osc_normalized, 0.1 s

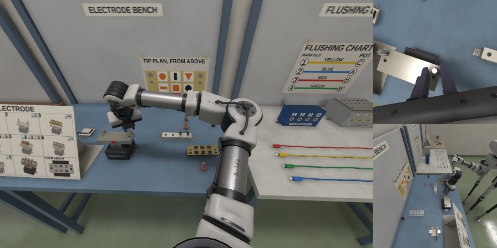R 638 393 145, 30 30 -90, 70 -72 0, 22. Base. Camera 253 23 544, 75 21 -63, 27 -96 0

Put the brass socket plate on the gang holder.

[0.024, -0.090, 0.016, -0.021, 0.030, -0.132, 0.39, 0.000, 0.000, 0.000]
